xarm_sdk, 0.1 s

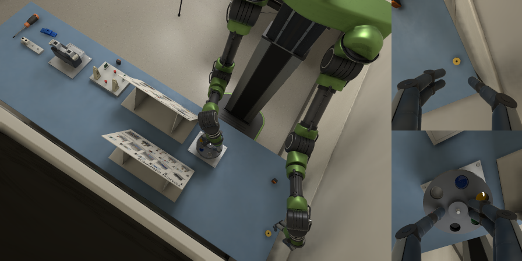R 506 -43 98, -1 0 -100, -28 -96 0, 43, tips 0 -30 145, 12 30 146, -12 30 146. L 708 444 165, 0 0 -100, 52 85 0, 41, tips 0 30 145, 12 -29 146, -12 -28 147. Base. Camera 935 -24 1328, -34 -10 -93, -53 84 11
right.set_servo_cartesian([506.0, -43.3, 98.2, 179.9, 0.5, -16.2])
right.set_gripper_position(288)
right.move_thumb(0.0, -30.2, 144.9)
right.move_index(11.5, 29.7, 146.0)
right.move_middle(-11.5, 29.5, 146.2)
left.set_servo_cartesian([708.3, 444.2, 164.7, 179.9, -0.1, 148.6])
left.set_gripper_position(277)
left.move_thumb(0.0, 29.6, 145.3)
left.move_index(11.5, -28.8, 146.2)
left.move_middle(-11.5, -28.3, 146.7)
base.move(0.0, 0.0, 0.0)

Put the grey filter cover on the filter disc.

right.set_servo_cartesian([505.8, -43.3, 98.4, 179.8, 0.6, -16.3])
right.set_gripper_position(329)
right.move_thumb(0.0, -33.2, 145.4)
right.move_index(11.5, 32.4, 146.5)
right.move_middle(-11.5, 31.8, 147.2)
left.set_servo_cartesian([708.3, 444.3, 163.5, 179.9, -0.1, 148.6])
left.set_gripper_position(278)
left.move_thumb(0.0, 29.2, 145.3)
left.move_index(11.5, -28.9, 146.2)
left.move_middle(-11.5, -28.0, 146.0)
base.move(-0.1, -0.2, 0.0)
